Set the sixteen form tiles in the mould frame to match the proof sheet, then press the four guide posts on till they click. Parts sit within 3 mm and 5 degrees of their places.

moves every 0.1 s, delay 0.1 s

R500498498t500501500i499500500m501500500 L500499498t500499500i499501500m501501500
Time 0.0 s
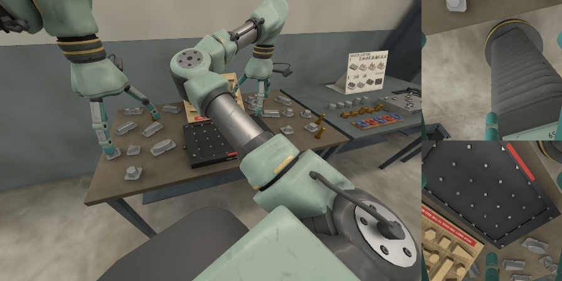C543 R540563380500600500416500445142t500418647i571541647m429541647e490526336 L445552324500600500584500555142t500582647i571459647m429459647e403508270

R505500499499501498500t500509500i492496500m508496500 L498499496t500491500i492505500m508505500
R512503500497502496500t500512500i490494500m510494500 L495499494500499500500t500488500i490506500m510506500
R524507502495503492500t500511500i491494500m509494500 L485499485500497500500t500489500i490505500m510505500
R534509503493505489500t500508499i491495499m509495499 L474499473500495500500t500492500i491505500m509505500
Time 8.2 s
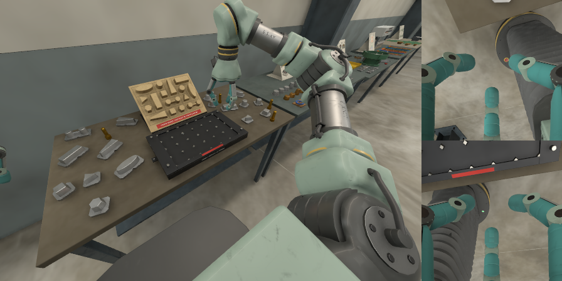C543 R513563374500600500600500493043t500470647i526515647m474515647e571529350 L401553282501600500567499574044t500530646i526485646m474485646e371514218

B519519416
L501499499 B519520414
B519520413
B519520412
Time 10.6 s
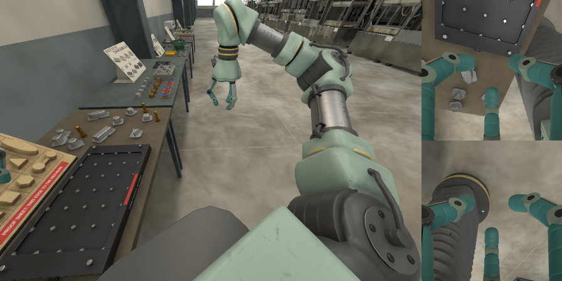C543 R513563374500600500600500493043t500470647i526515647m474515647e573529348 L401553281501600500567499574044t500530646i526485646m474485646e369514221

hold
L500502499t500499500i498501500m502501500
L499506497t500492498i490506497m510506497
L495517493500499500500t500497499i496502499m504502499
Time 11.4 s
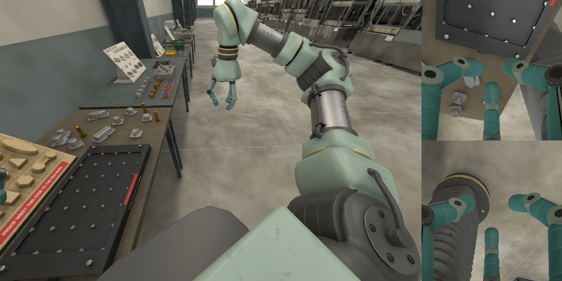C543 R513563374500600500600500493043t500470647i526515647m474515647e573529348 L395564276501600500564500577028t500524645i518489644m482489644e366521216

L447553449500491500500i504498501m496498501
L445553448500491500500
L445552448500490500500
L446548448500490501500
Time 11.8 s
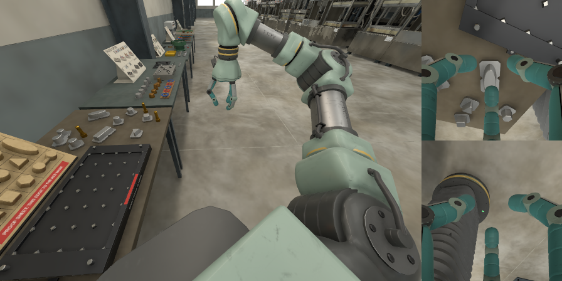C543 R513563374500600500600500493043t500470647i526515647m474515647e573529348 L376584259501600500555499584040t500528647i524486646m476486647e362536193

L446541448500490501500
L446529448500490501500
L446517448500490501500
L446507448500490501500
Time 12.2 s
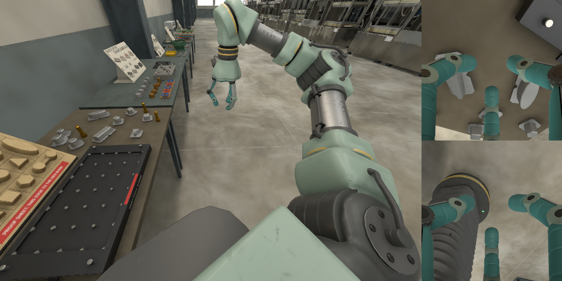C543 R513563374500600500600500493043t500470647i526515647m474515647e573529348 L356598240501600501543499590040t500528647i524486646m476486647e367547173

L446502448499490501500
L446499449499490501500
L446498449499490501500
L446498449500491501500
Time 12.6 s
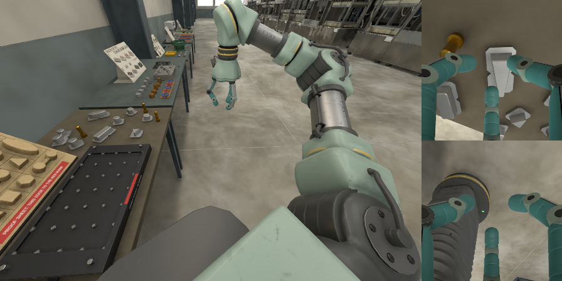C543 R513563374500600500600500493043t500470647i526515647m474515647e573529349 L336600222501600500532499595040t500528647i524486646m476486647e371551162

L446498449500491501500
L446498449500490501500
L446498450499490501500
L450499453499491501500
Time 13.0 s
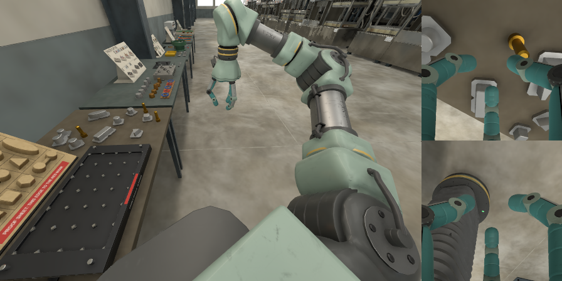C543 R513563374500600500600500493043t500470647i526515647m474515647e573529349 L315600203501600501520499598040t500528647i524486646m476486647e372551161

L455500458499492501500
L465503468500494501500
Re497500501 L474508477500495501500e488493528
L485510487
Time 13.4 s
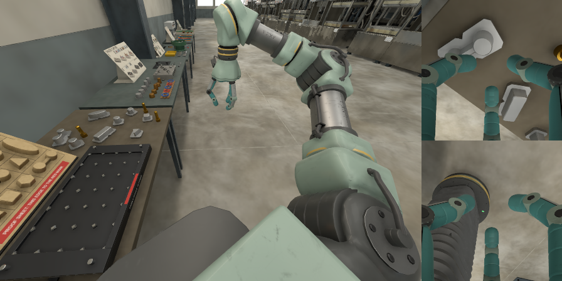C543 R513563374500600500600500493043t500470647i526515647m474515647e573529349 L301601189501600501511499599040t500528647i524486646m476486647e368549169

L493508494
L499504499
hold
hold
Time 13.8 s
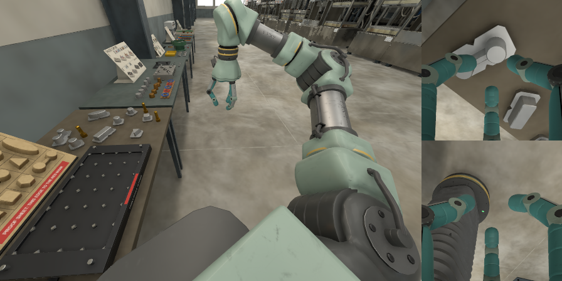C543 R513563374500600500600500493043t500470647i526515647m474515647e573529349 L297605186501600501509499600040t500528647i524486646m476486647e366548174

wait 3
L503498501
L503497501
hold
hold
